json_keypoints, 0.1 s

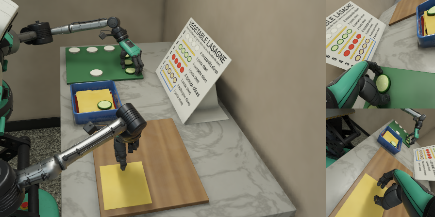R 463 -338 67, -2 -17 -99, 8 98 -17, 27, tips 15 25 125, 24 68 125, 6 68 125, -10 41 66, -21 39 60. L 635 289 26, 0 -1 -100, -64 77 0, 64, tips 15 -7 124, 24 -86 125, 6 -86 125, -10 -40 66, -22 -39 60. Base. Camera 317 -1045 771, 28 77 -57, 95 -30 6
{"right": {"points": [464.4, -317.6, 185.6, 460.6, -361.3, 71.4, 464.5, -314.7, 63.3], "thumb": [15.1, 25.5, 124.6], "index": [23.6, 67.9, 125.4], "middle": [6.3, 68.0, 125.4], "ring": [-9.9, 40.7, 65.7], "little": [-21.3, 39.4, 59.7]}, "left": {"points": [635.2, 289.9, 146.1, 608.4, 321.3, 25.9, 661.9, 257.0, 26.3], "thumb": [14.6, -7.2, 124.1], "index": [24.1, -85.9, 125.1], "middle": [6.3, -85.8, 124.8], "ring": [-9.6, -40.3, 65.9], "little": [-21.6, -38.6, 59.8]}, "base": [0.0, 0.0, 0.000]}

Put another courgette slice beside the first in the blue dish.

{"right": {"points": [464.5, -317.5, 185.7, 460.7, -361.0, 71.5, 464.5, -314.8, 63.5], "thumb": [15.3, 25.6, 124.7], "index": [24.1, 67.7, 125.4], "middle": [6.0, 67.7, 125.4], "ring": [-9.9, 40.7, 65.5], "little": [-21.1, 39.4, 59.3]}, "left": {"points": [634.9, 289.8, 145.9, 609.1, 320.0, 25.8, 660.8, 258.0, 26.1], "thumb": [15.2, -10.3, 124.1], "index": [24.1, -83.5, 125.1], "middle": [6.3, -83.7, 125.6], "ring": [-9.7, -40.2, 65.8], "little": [-21.4, -38.6, 59.9]}, "base": [0.1, 0.0, 0.000]}
